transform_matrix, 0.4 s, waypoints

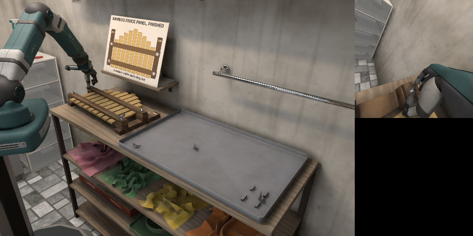R 298 611 67, 0 0 -100, 38 92 0, 21, tips 17 22 107, 17 71 108, 6 44 74. Base. Camera 399 -974 650, 22 86 -46, 97 -25 0
matrix: -0.923 0.384 0.000 0.298 0.384 0.923 0.000 0.611 0.000 0.000 -1.000 0.067; gripper: 0.021; thumb: 0.017 0.022 0.107; index: 0.017 0.071 0.108; middle: 0.006 0.044 0.074
base: 0.000 0.000 0.000

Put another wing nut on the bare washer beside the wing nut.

matrix: -0.922 0.386 0.002 0.291 0.386 0.922 -0.001 0.592 -0.003 0.000 -1.000 0.115
